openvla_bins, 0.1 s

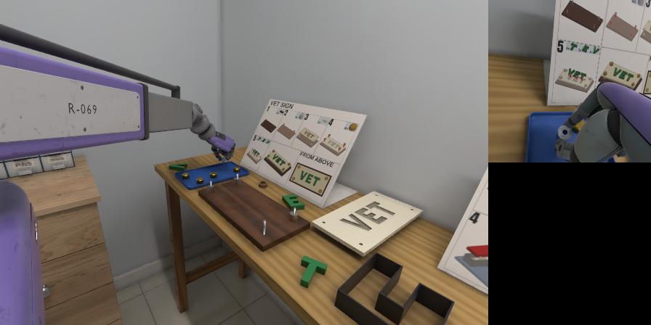R -77 -18 979, -6 73 68, 100 0 9, 0, tips 15 32 122, 16 60 122, 7 33 70, -8 29 65, -17 31 56. Base. Camera 391, 2 -93 -36

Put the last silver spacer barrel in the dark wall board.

135 130 112 125 141 134 0 128 128 128 128 128 128 128 128 128 128 128 128 128 128 128 128 128 128
